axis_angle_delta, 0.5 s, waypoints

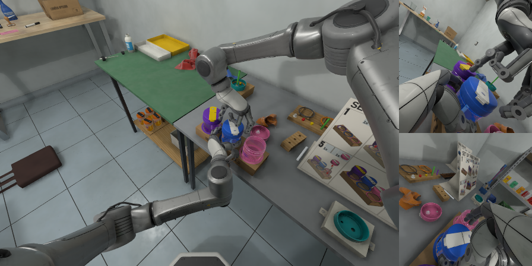R 589 -132 148, 0 1 -100, -58 -81 -1, 93, tips 10 -4 134, 26 106 136, 7 105 136, -11 43 71. L 588 -128 74, 68 -67 -29, -70 -71 1, 67, tips 11 -7 134, 26 -90 135, 7 -90 135, -11 -46 60. Base. Camera 135 -1 605, 66 0 -75, 0 -100 0

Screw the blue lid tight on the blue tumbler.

right position: 0.0 0.0 0.1; rotation: -0.01 -0.01 1.00 57.0; gripper: 9.3; thumb: 0.0 0.0 0.0; index: 0.0 0.1 0.0; middle: 0.0 0.1 0.0; ring: 0.0 0.0 0.0
left gripper: 5.2; thumb: 0.2 -3.7 -0.6; index: -0.2 2.0 -0.2; middle: 0.0 1.7 -0.3; ring: 0.0 0.0 0.0
